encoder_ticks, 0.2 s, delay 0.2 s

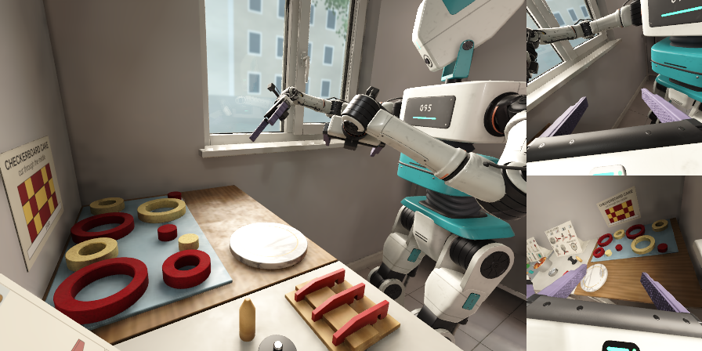R joints 91 50 -81 80 -66 46 8, 669 -169 1131, 54 66 -53, 42 -75 -51, 128. L joints 57 34 -40 91 -57 90 -71, 411 34 1100, -37 -84 -40, -87 47 -17, 128. Torso joints 384. Base. Camera 777 757 1209, -12 -96 -26, -99 12 2
3086,2620,1128,2959,1292,2576,2139,128,2697,2430,1593,3080,1396,3067,1244,128,384,0,0,2048

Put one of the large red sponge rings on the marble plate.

3085,2614,1127,2951,1292,2576,2138,128,2696,2430,1593,3076,1396,3068,1241,128,384,23,0,2072
